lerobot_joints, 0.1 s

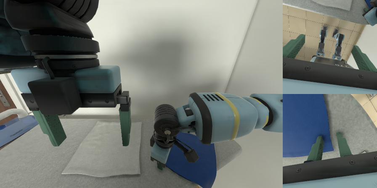R joints 142 24 -107 109 -80 78 23, 468 -82 896, 7 -5 -100, -85 52 -9, 32. L joints 149 25 -69 107 126 -111 94, 356 88 1141, 0 0 -100, 0 -100 0, 110. Torso joints 339. Camera 229 0 1277, 92 0 -38, 0 -100 0
{"right_j1.pos": 141.5, "right_j2.pos": 24.3, "right_j3.pos": -107.1, "right_j4.pos": 109.5, "right_j5.pos": -80.2, "right_j6.pos": 78.5, "right_j7.pos": 23.0, "right_grip.pos": 29, "left_j1.pos": 148.7, "left_j2.pos": 25.4, "left_j3.pos": -68.6, "left_j4.pos": 107.5, "left_j5.pos": 125.7, "left_j6.pos": -111.0, "left_j7.pos": 93.8, "left_grip.pos": 100, "t1.pos": 339.3}

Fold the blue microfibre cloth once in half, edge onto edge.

{"right_j1.pos": 141.6, "right_j2.pos": 23.9, "right_j3.pos": -108.2, "right_j4.pos": 109.4, "right_j5.pos": -80.6, "right_j6.pos": 77.3, "right_j7.pos": 23.1, "right_grip.pos": 29, "left_j1.pos": 148.8, "left_j2.pos": 25.4, "left_j3.pos": -68.5, "left_j4.pos": 107.2, "left_j5.pos": 125.7, "left_j6.pos": -111.2, "left_j7.pos": 93.7, "left_grip.pos": 100, "t1.pos": 338.3}
